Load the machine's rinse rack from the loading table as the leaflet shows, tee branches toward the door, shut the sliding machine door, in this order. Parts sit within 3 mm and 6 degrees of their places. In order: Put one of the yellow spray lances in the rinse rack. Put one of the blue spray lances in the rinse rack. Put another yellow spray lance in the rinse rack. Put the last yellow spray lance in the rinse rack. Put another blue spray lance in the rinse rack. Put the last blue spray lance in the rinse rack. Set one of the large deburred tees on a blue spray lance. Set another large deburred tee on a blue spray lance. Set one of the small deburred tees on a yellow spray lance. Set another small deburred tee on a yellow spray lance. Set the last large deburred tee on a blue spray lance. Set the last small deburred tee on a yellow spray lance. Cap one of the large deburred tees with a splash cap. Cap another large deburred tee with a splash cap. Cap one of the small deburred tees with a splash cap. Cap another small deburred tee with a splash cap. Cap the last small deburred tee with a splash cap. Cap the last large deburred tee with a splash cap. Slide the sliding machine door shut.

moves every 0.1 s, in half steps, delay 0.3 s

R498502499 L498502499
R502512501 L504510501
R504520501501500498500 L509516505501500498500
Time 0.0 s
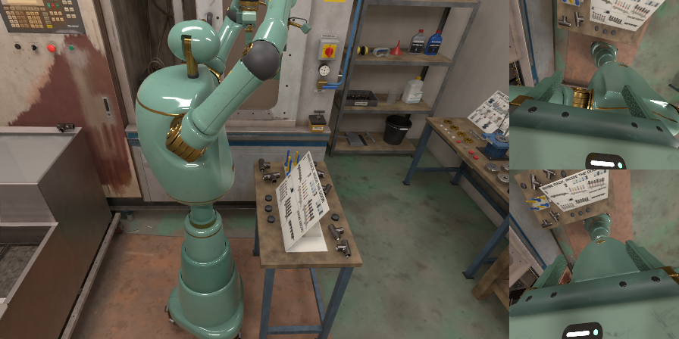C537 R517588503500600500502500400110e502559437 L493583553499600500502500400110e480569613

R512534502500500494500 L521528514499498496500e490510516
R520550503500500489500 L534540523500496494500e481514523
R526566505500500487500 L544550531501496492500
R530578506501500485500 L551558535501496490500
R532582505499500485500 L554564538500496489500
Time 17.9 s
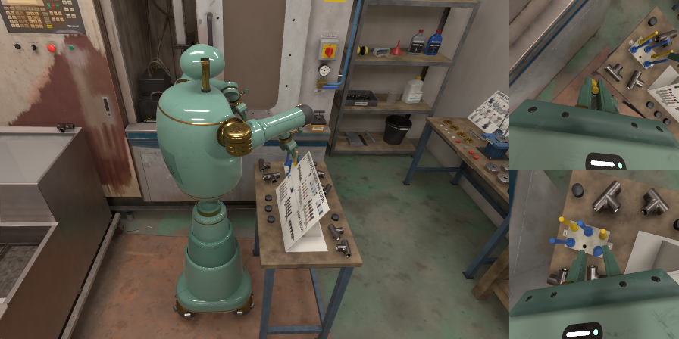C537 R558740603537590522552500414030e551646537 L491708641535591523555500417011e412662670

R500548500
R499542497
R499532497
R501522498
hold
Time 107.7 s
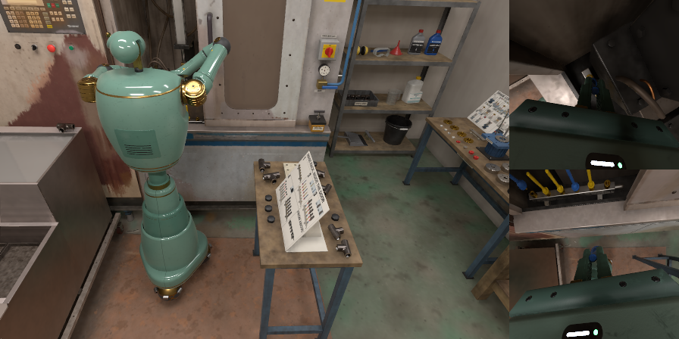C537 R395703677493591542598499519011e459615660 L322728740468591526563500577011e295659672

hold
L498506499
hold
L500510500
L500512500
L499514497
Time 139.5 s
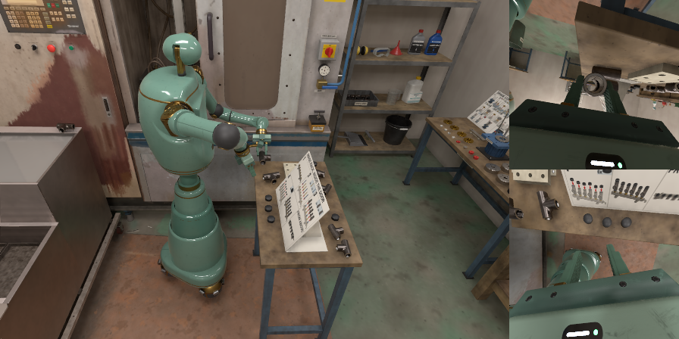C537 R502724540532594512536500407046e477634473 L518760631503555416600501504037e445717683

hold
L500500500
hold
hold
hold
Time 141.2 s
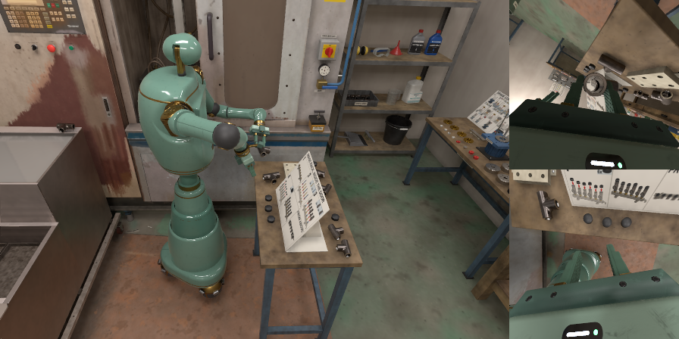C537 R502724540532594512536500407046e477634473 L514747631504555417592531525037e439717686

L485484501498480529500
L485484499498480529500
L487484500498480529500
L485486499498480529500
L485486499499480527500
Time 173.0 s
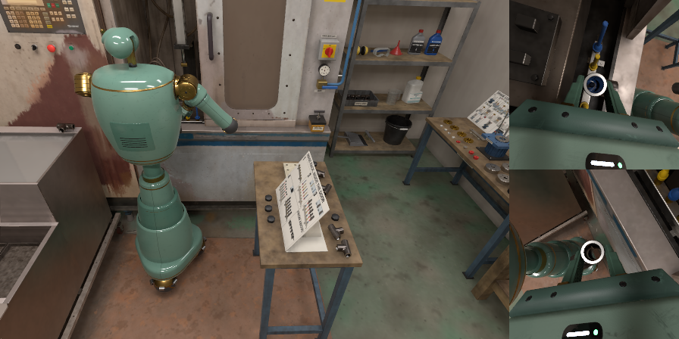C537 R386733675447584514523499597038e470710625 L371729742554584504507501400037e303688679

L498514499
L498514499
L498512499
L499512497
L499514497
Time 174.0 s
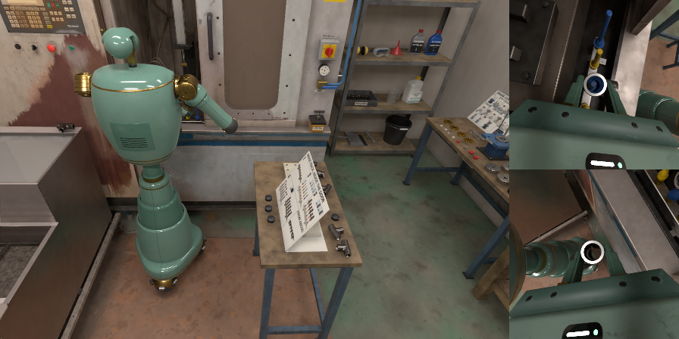C537 R386733675447584514523499597038e470710625 L371736742554584504507501400037e304689678

L501514498
L499512497
L499512497
L499514497
L499514497
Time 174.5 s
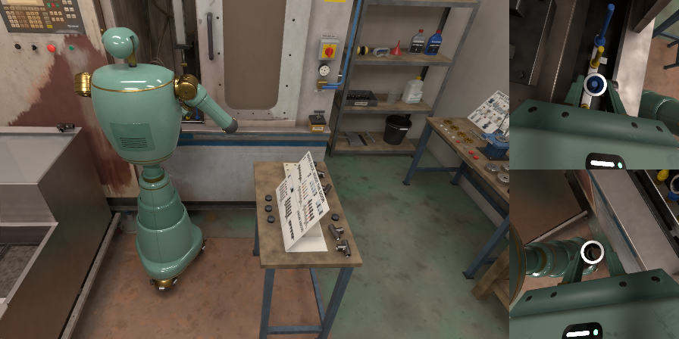C537 R386733675447584514523499597038e470710625 L371739742554584504507501400037e305690677

L499514497
L499514497
L499514497
hold
L499506497
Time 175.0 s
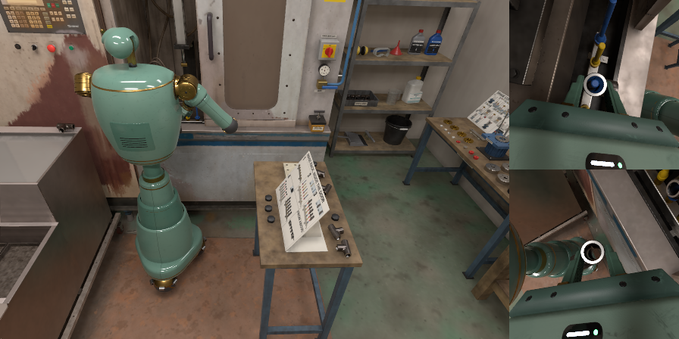C537 R386733675447584514523499597038e470710625 L371742742554584504507501400037e306691677

hold
hold
L498498499
hold
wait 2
L501502498500500500514
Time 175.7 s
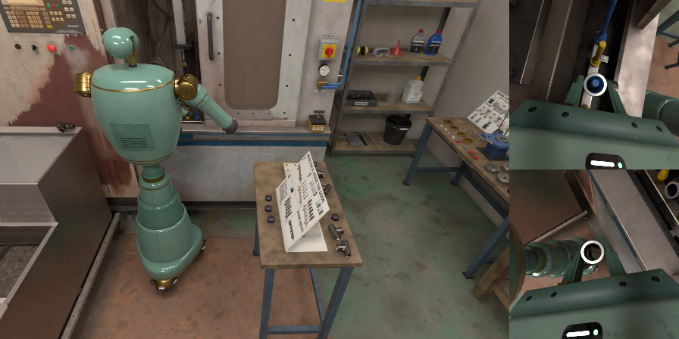C537 R386733675447584514523499597038e470710625 L371742742554584504507501400037e306691676

L501504498
hold
hold
hold
hold
L501502498
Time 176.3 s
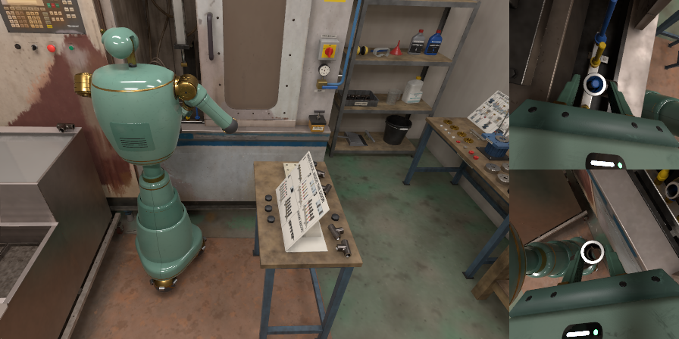C537 R386733675447584514523499597038e470710625 L371742742554584504507501400051e307690677

L501494498
L503474499
L505456498
L505446491
L507446481
L503458461
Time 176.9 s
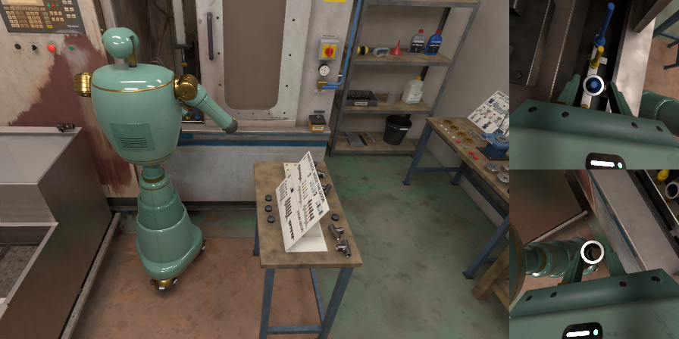C537 R386733675447584514523499597038e470710625 L371738741554584504507501400051e306690677

L500476441
L497488427
L499496421
L499498419e452524479
L498498416
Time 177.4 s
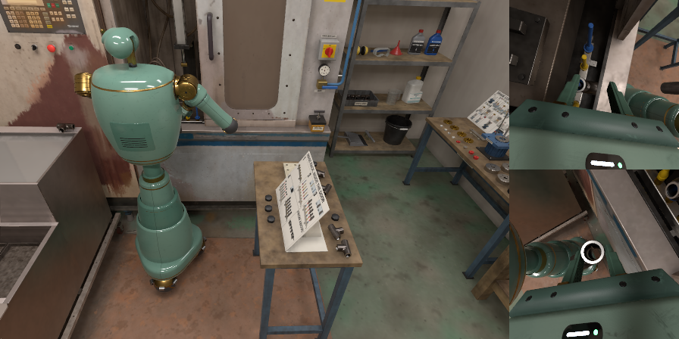C537 R386733675447584514523499597038e470710625 L372726732554584505507501400051e297691677

L491498418
L483500422
L472502429
L462504433
L455506435
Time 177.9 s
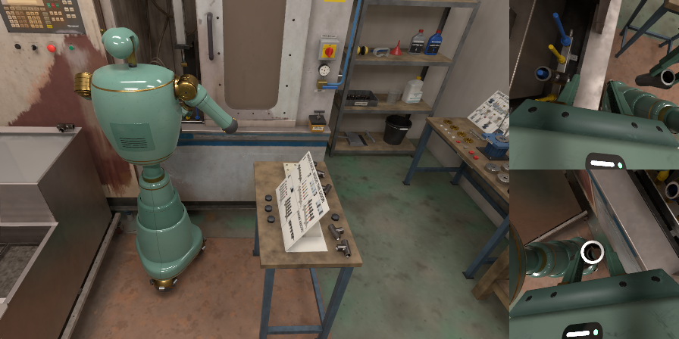C537 R386733675447584514523499597038e470710625 L371723713554584505507501400051e285699670

L451506434
L449504435
R498502499 L448506437
R492498504 L447508441
R486494510 L443510446
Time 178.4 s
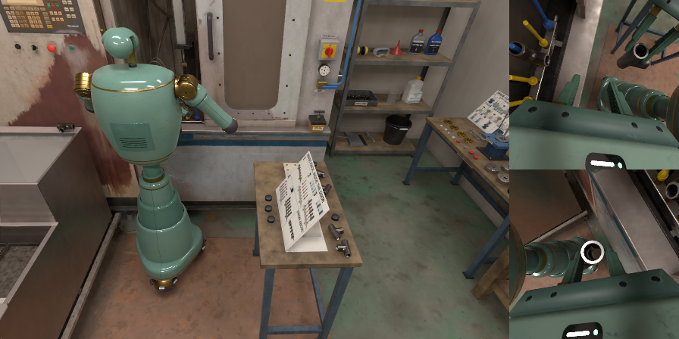C537 R386733675447584514523499597038e470710625 L360723693554584505507501400051e271703662

R474484520 L438514452
R463474531 L434520459
R452464538501500503500 L431522462
R449460541 L430520464
R448458545e446496579 L436518466
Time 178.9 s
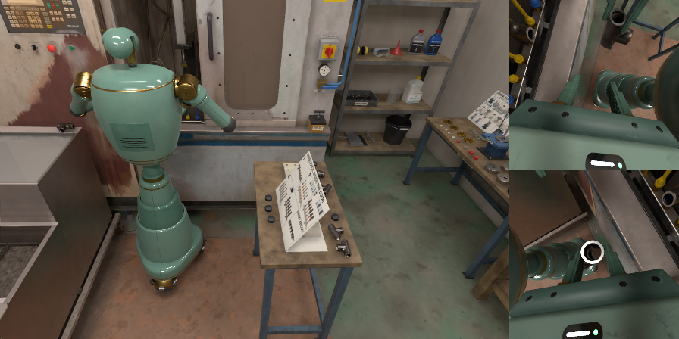C537 R382730678447584513523499597038e467711630 L345724678554584505507501400051e256703649

R447460547499500502500 L444518472
R443464546 L460514481
R438472542501500503500 L476510489
R435482540 L489508494
R433488540e429494543
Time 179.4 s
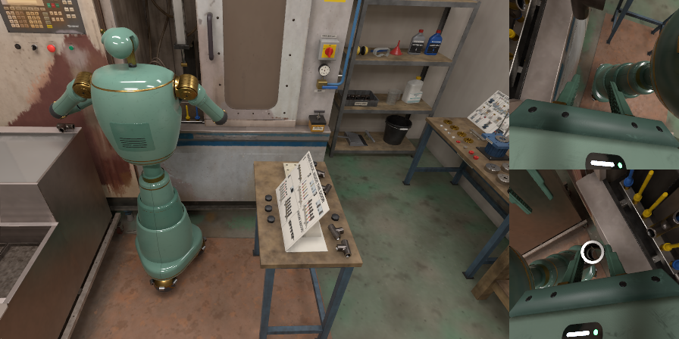C537 R368719690447584513523500597038e454711650 L328727670554584504507501400051e240697631

R433490540
R433492540
R435492540
R435492538e431484526
R435492540
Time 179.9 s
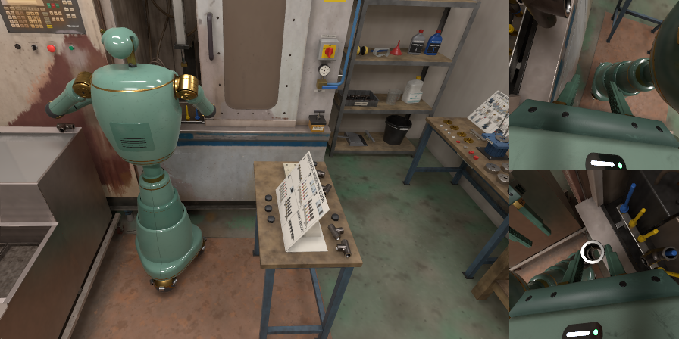C537 R350714701446583513523499597038e436708664 L326728669554584504507501400051e237695628

R436492543
R440496549
R449500554
R461504556
R470506553
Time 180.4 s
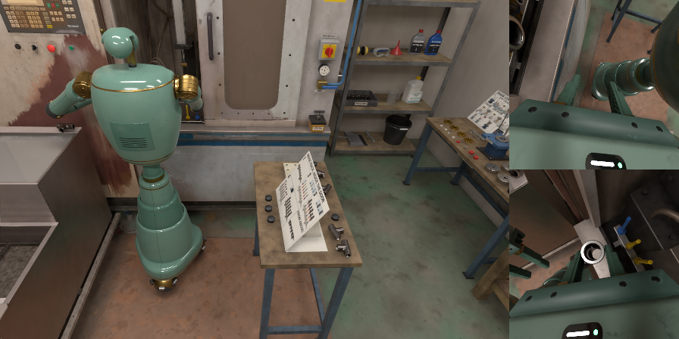C537 R332712712446583513523499597038e418702672 L326728669554584504507501400051e237695628

R482506538
R490504522
R497502509
hold
hold
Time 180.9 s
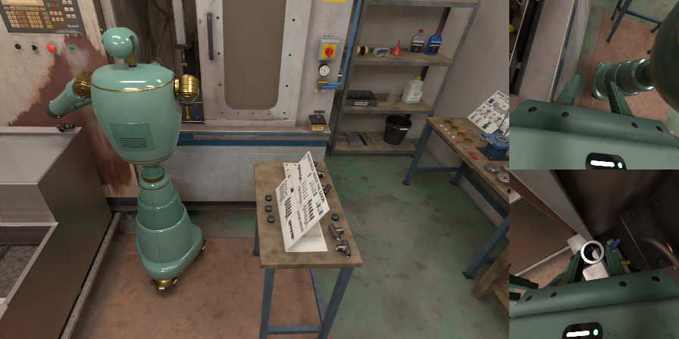C537 R322712725446583513523499597038e406695676 L326728669554584504507501400051e237695628

hold
hold
hold
L503506499
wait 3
R501502504
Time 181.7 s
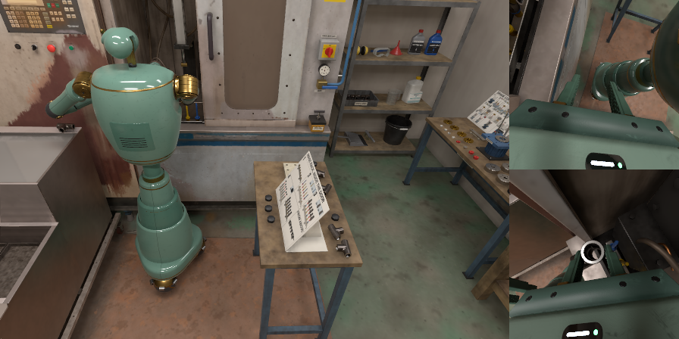C537 R322712726446583514523499597038e405694676 L326728669554584504507500400051e237695628

R500502511
R499502521
R498502529
R497502537500498500500
R496502541
R496502541
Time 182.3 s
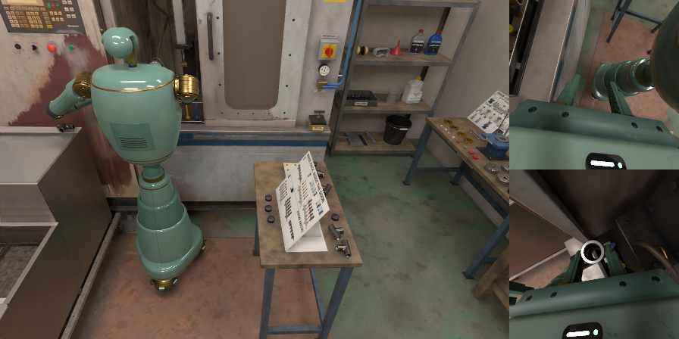C537 R322712729446583513523499597038e404693677 L326728669554584504507501400051e237695628

R496502535
R498502523
R500500513
R502500505
hold
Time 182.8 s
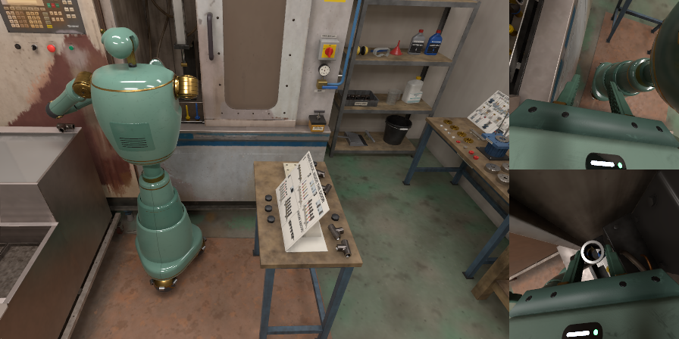C537 R320712739446583513522500598038e398685680 L326728669554584504507501400051e237695628

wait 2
R501504498
R501506498
R500508500499500502500
R502510501
R502512501
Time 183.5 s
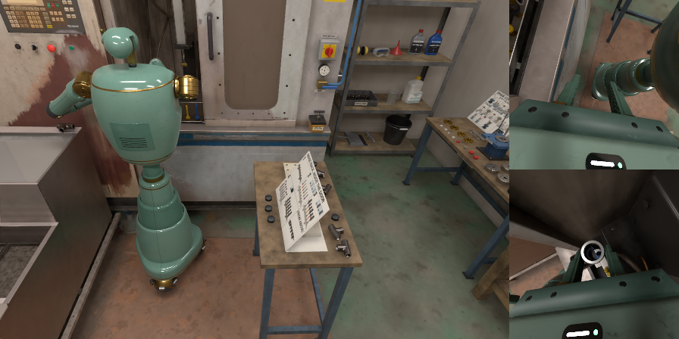C537 R320712740446583513522499597038e397683681 L326728669554584504507500400051e237695628

R500514500500502500500
R498514499
R501514498
R501514498
R501514498
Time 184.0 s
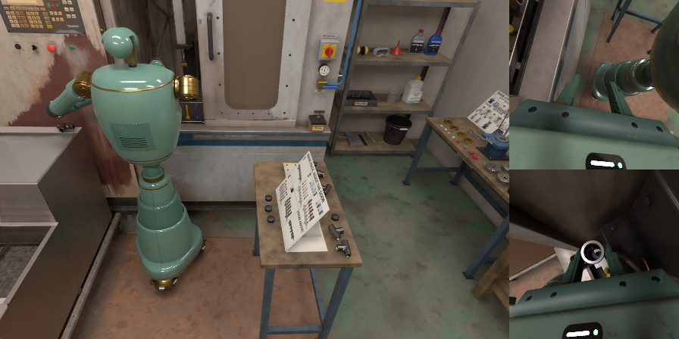C537 R320714741446583513522500597038e397684680 L326728669554584504507500400051e237695628

R501514498
R501514498
R503514499
R503514499
R503514499
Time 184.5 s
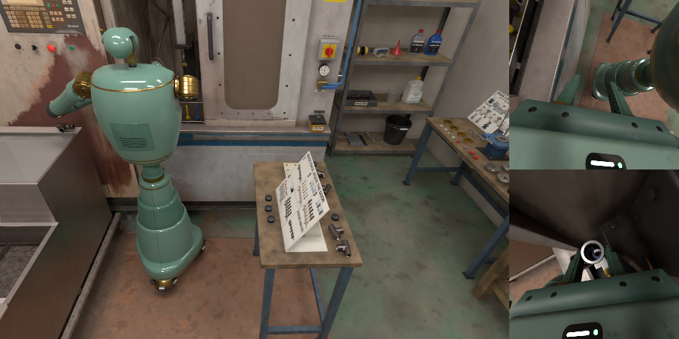C537 R320718741446583513523500597038e397685680 L326728669554584504507500400051e237695628

R501514498
R501514498
R501512498
R503512499
R502514501
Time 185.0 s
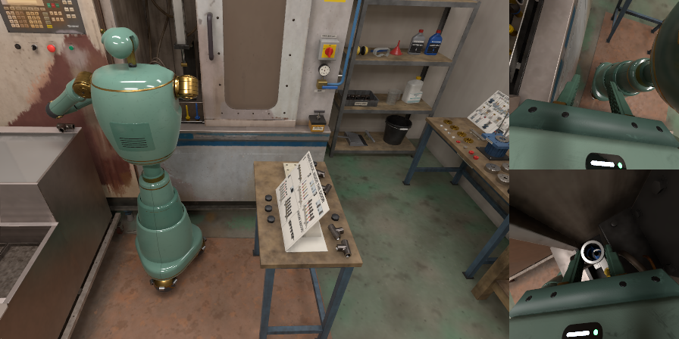C537 R320721741446583513523500597038e397686679 L326728669554584504507501400051e237695628

R502514501
R501512498
R501514496
R501514498
R500512500
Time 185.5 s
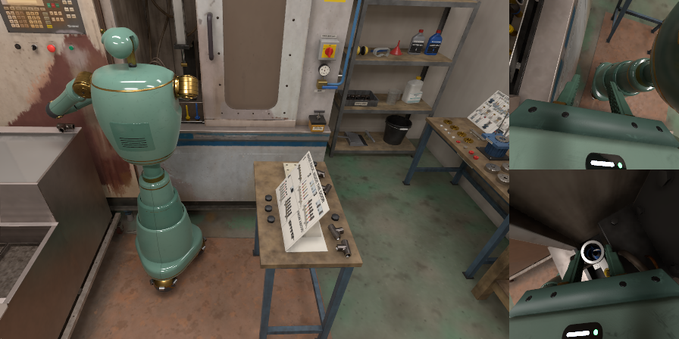C537 R320724741446583513523500597038e396687678 L326728669554584504507500400051e237695628

R500512500
R501512498
R501514498
R501514498
R501514498
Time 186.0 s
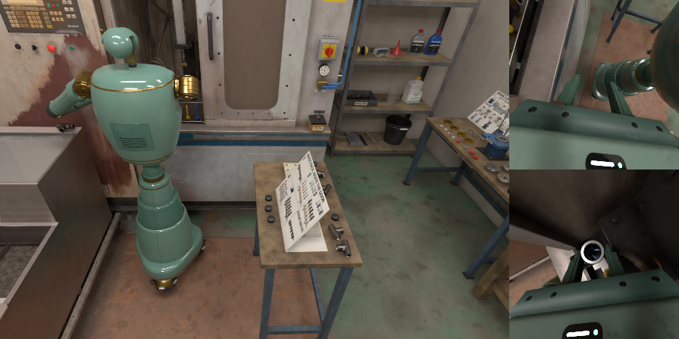C537 R320727741446583513523500597038e396687678 L326728669554584504507500400051e237695628

R501512498
R501512498
R501514498
R501514498
R501514498
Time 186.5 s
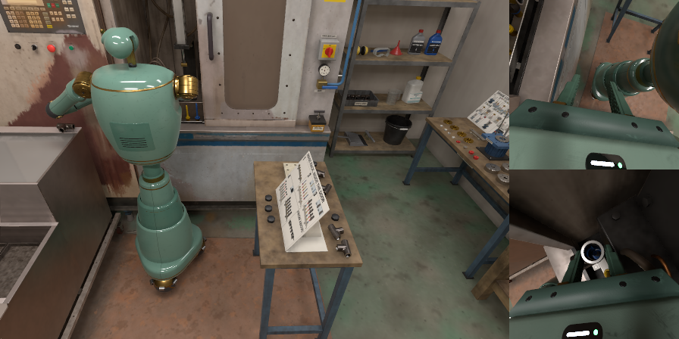C537 R320730741446583513523500597038e396688677 L326728669554584504507500400051e237695628

R503514499
R503514499
R502514501
R500512500
R501512498
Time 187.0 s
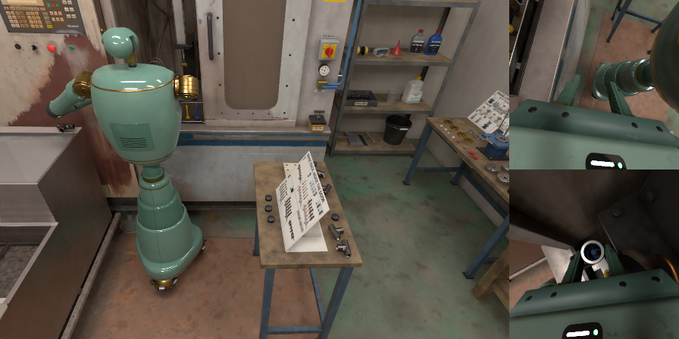C537 R320734741446583513523500597038e395689677 L326728669554584504507500400051e237695628

R501514498
R501514498
R501512498
R501514498
R501514498
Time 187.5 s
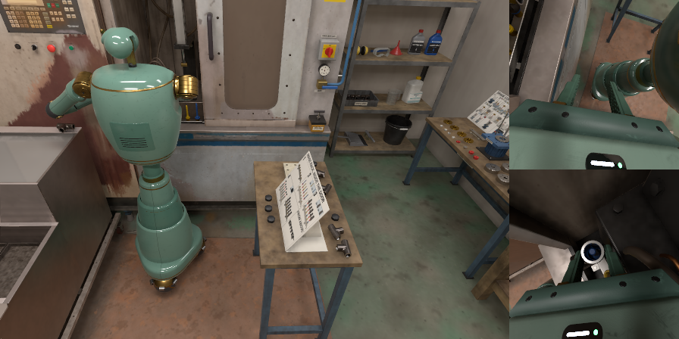C537 R320737741446583513523500597038e394689676 L326728669554584504507501400051e237695628

R501514498
R501514498
R502514501
R502512501
R500514500
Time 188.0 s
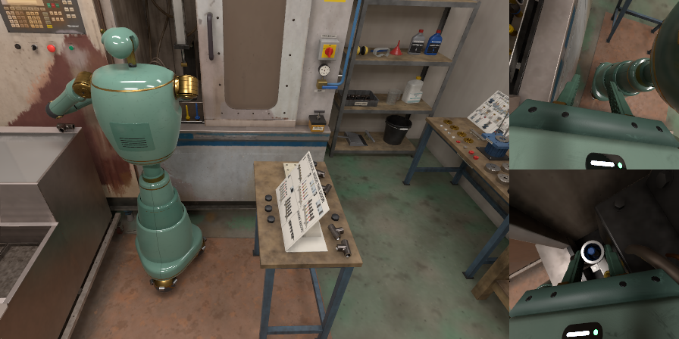C537 R320740741446583513523500597038e394689676 L326728669554584504507500400051e237695628

R501514498
R503510499
R502508501
hold
R500500500 L500502500
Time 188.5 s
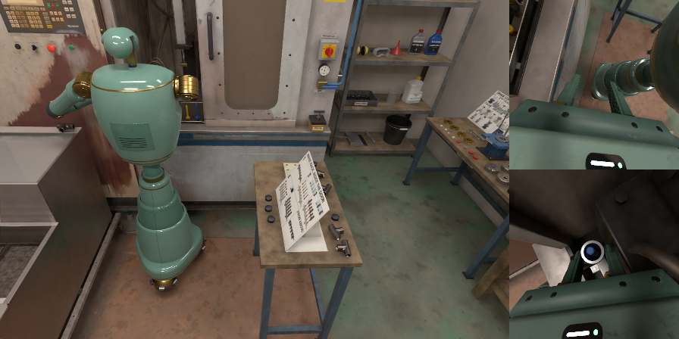C537 R320743741446583513523500597038e392689676 L326728669554584504507501400051e237695628

hold
hold
hold
hold
hold
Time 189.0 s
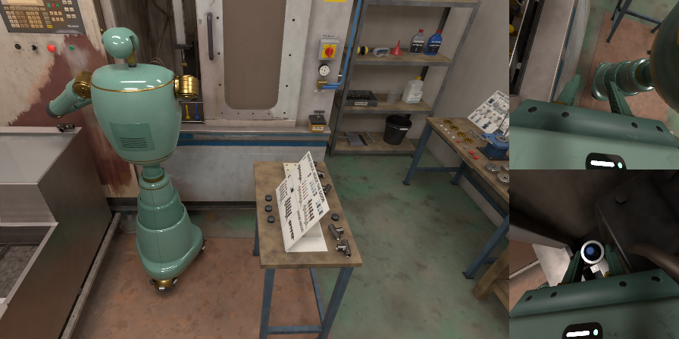C537 R320743741446583513523500597038e393689676 L326727669554584504507500400051e237695628

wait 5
R501504498
hold
hold
hold
hold
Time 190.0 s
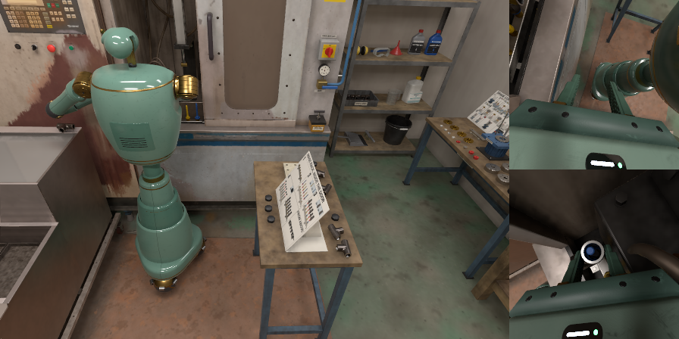C537 R320742741446583513523500597038e392689676 L326727669554584504507501400051e237695629

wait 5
R501504498
hold
hold
R500506500499500502500
hold
R500508500
hold
R500500500 L500502500
hold
hold
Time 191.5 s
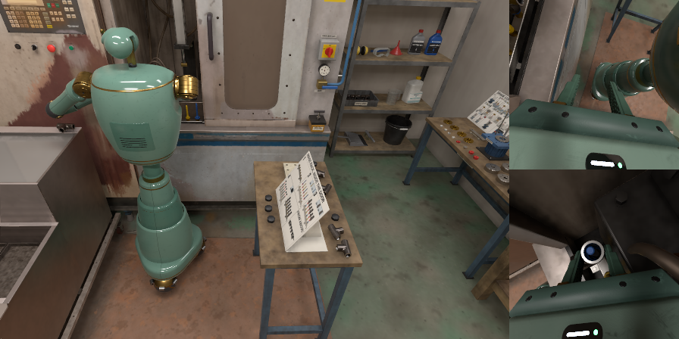C537 R320743741445583513523500597038e392689676 L326727669554584504507501400051e237695629

hold
hold
hold
R501504498500500500514
R501504498500500500507
hold
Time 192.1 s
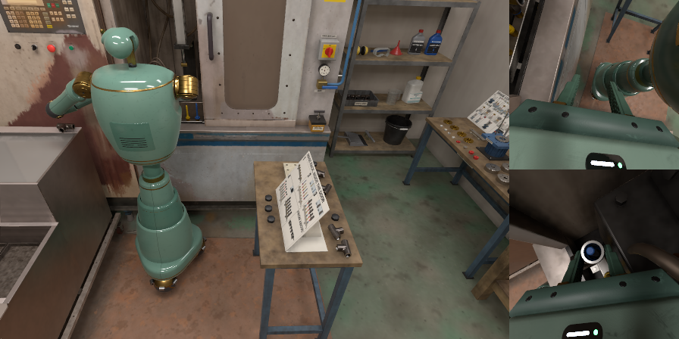C537 R320742741445583513523500597038e393689676 L326727669554584504507501400051e237695629

hold
hold
hold
hold
hold
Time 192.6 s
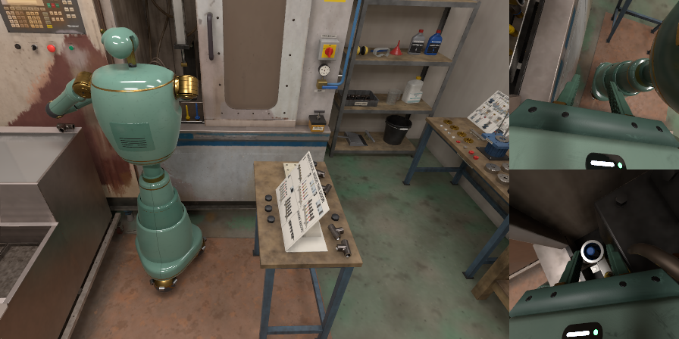C537 R320742741445583513523500597045e393689676 L326727669554584504507501400051e237695629

hold
hold
R500496500
R501486498
R503468497
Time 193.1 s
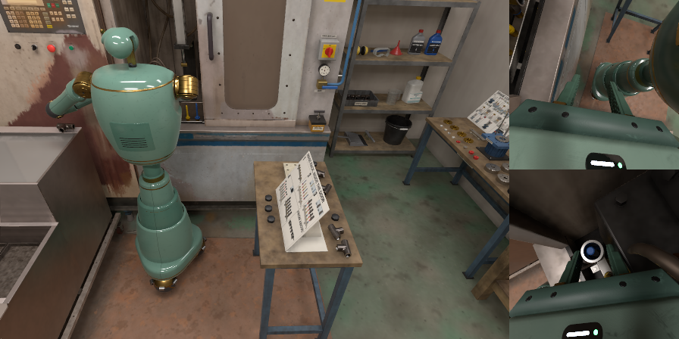C537 R320742741445583513523500597045e393689676 L326727669554584504507501400051e237695629

R506454494
R508444488
R509444480
R514458460
R519474441
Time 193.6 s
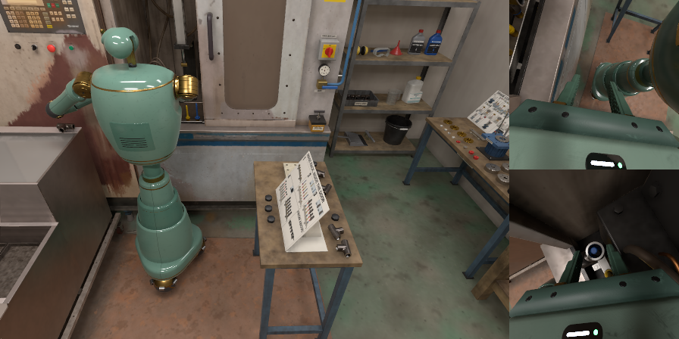C537 R321733740445583513524500597045e396690676 L326727669554584504507501400051e237695629

R524486428
R526490422
R529494425501496496500
R532496435506492494500
R538502446512486490500
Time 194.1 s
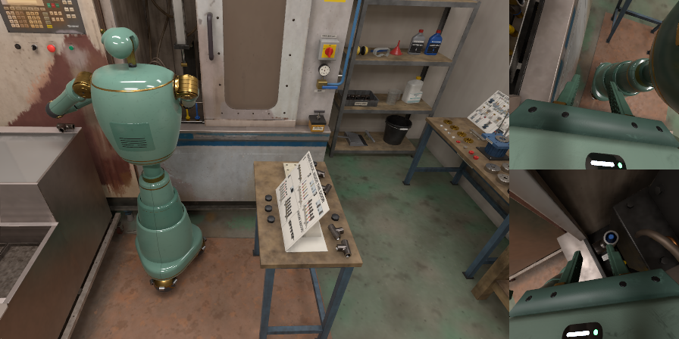C537 R326723727445583514524499597045e406698674 L326727669554584504507500400051e237695629

R548506455516480485500
R553510459519478481500
R557510461519478481500
R557510461520478480500
R554510462522476480500
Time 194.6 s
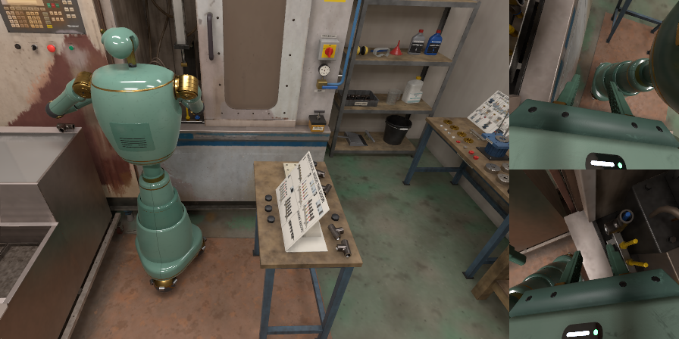C537 R336721712451585518513486598045e419705669 L326727669554584504507501400051e237695629

R551510463522476480500
R551510463520478480500
R551508463520478480500
R551508465522478480500e542502483
R548510473522478480500
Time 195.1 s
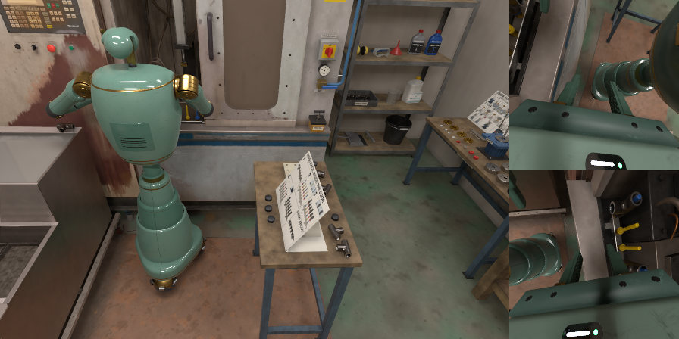C537 R351722702461588528489466593045e432706667 L326727669554584504507501400051e237695629

R544512484522478480500
R539516497520478480500
R538518507520478480500
R535520510521478482500
R535520508521478482500
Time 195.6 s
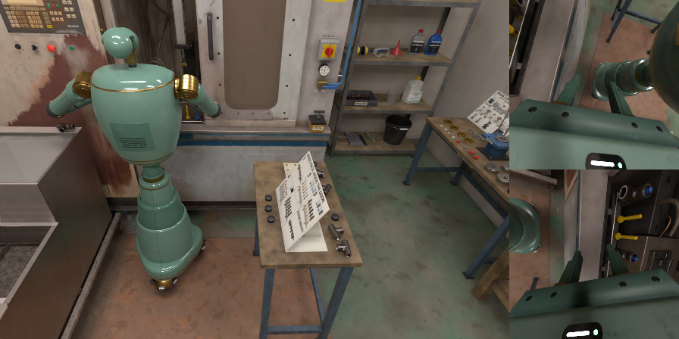C537 R363722695470587538467453582045e444706663 L326727669554584504507501400051e237695629

R535518508524478481500
R535520508524478481500
R535520510521478482500
R535518510521478482500
R535516508521480482500
